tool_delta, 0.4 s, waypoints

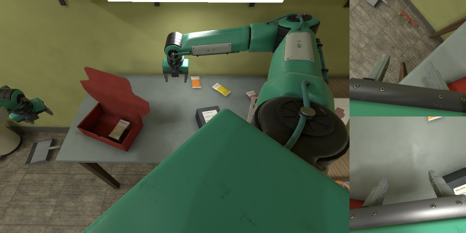R 7 529 607, 3 97 22, 100 -2 -6, 81. L -618 601 432, -22 93 30, 80 0 60, 70. Base. Head -43 54. Camera 732, 0 81 59, 100 0 0

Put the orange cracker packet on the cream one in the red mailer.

R593571585501500494500 L500500500500500500500 B500500500
